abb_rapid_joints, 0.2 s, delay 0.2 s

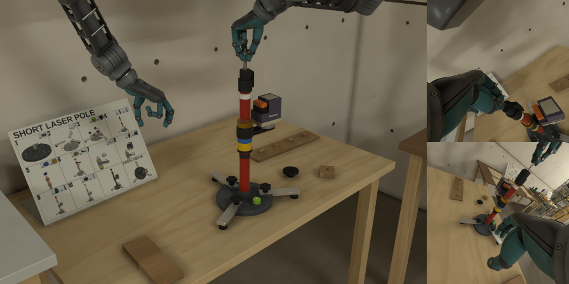R joints -26 96 -76 122 -100 -34 129, 29 -356 294, 0 0 -100, 62 78 0, 57, tips 15 11 124, 24 82 125, 7 83 125, -10 40 66. L joints 54 2 -85 103 94 -88 -76, 180 -127 476, -5 -5 -100, 99 11 -6, 0, tips 16 -42 124, 24 -55 125, 6 -52 125, -10 -43 55. Torso joints 635. Base. Camera 1109 -988 805, -71 56 -42, 63 78 -2
T_ROB_R: MoveAbsJ [-26.4,96.1,-75.8,122.1,-100.4,-33.7,129.0], vmax, fine, tool0;
T_ROB_R: g_MoveTo 56.5;
T_ROB_R: Set_thumb [14.6,11.0,124.1];
T_ROB_R: Set_index [23.5,82.4,125.0];
T_ROB_R: Set_middle [6.6,82.6,125.3];
T_ROB_R: Set_ring [-9.8,40.1,65.9];
T_ROB_L: MoveAbsJ [54.4,2.1,-85.2,102.7,94.2,-87.7,-76.0], vmax, fine, tool0;
T_ROB_L: g_MoveTo 0.0;
T_ROB_L: Set_thumb [15.6,-41.7,124.3];
T_ROB_L: Set_index [23.9,-55.4,125.4];
T_ROB_L: Set_middle [6.0,-52.5,124.5];
T_ROB_L: Set_ring [-9.9,-42.9,55.4];
Set_torso [635.3];
Set_base [0.0,0.0,0.0];

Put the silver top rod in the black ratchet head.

T_ROB_R: g_MoveTo 56.6;
T_ROB_R: Set_thumb [14.4,10.4,124.1];
T_ROB_R: Set_index [23.5,82.5,125.0];
T_ROB_R: Set_ring [-9.8,40.4,65.7];
T_ROB_L: MoveAbsJ [54.0,2.2,-85.7,102.2,93.7,-87.4,-76.6], vmax, fine, tool0;
T_ROB_L: Set_thumb [17.9,-53.1,120.2];
T_ROB_L: Set_index [21.1,-44.6,121.4];
T_ROB_L: Set_middle [6.1,-50.8,123.7];
T_ROB_L: Set_ring [-9.9,-43.0,55.3];
Set_base [0.0,-0.2,0.0];
